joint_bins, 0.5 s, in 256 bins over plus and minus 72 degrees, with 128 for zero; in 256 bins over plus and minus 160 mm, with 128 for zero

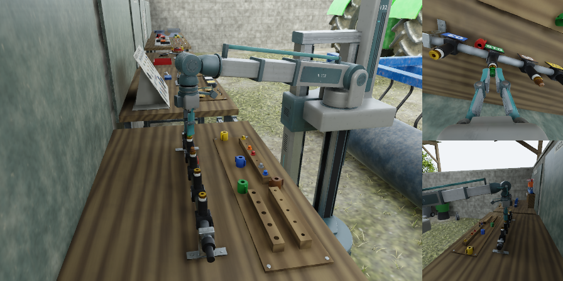R joints 73 99 139 139 0 -97 -1, 264 -703 167, 1 -3 -100, 95 31 0, 11. Torso joints 651. Camera 1237 -783 568, -90 15 -41, 16 99 -1

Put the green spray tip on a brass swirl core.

128 127 128 128 128 129 128 22 128
